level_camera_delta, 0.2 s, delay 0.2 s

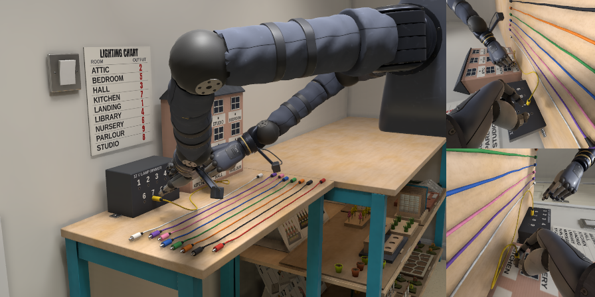R -54 379 1364, -66 61 44, -55 0 -83, 0, tips 15 37 124, 16 57 125, 7 45 63, -10 43 56, -22 42 51. L -140 343 1124, -69 64 35, -46 -1 -89, 7, tips 15 -31 124, 15 -62 126, 6 -44 74, -10 -40 66, -21 -39 59. Base. Camera 1199, 0 21 98, 100 1 0

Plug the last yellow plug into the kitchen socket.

R495500506500501500500t501524490i505476489m500500500r500500500l500500500 L499501501500500500501t500500500i500500500m500499499r500500500l501499499 B500500500
